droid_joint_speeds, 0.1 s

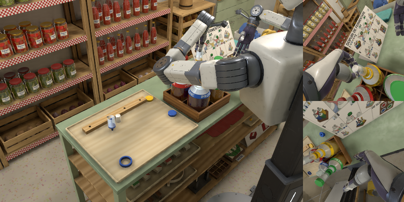R joints 72 41 -66 61 -73 98 -115, 576 -223 269, -58 75 -33, 37 -13 -92, 96, tips 15 -12 123, 21 106 124, 4 106 125, -13 107 122, -28 104 102. L joints 64 17 -55 95 39 -87 39, 611 7 295, 2 -1 -100, -94 34 -2, 16, tips 14 -28 124, 24 -60 125, 6 -58 125, -10 -43 56, -22 -42 51. Torso joints 767. Base. Camera -549 753 963, 74 -30 -61, -37 -93 0

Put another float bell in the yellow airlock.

[0.00, 0.00, 0.00, 0.00, 0.00, 0.00, 0.00, 0.00, 0.000, 0.000, 0.000, 0.000, 0.000, 0.000, 0.000, 0.000, 0.000, 0.000, 0.000, 0.000, 0.000, 0.000, 0.000, 0.00, 0.00, 0.00, 0.00, 0.00, 0.00, 0.00, 0.97, -0.010, 0.070, 0.010, 0.010, -0.030, 0.010, 0.000, -0.010, 0.010, 0.000, 0.000, 0.000, 0.000, 0.000, 0.000, 0.000, 0.000, 0.000, 0.00]
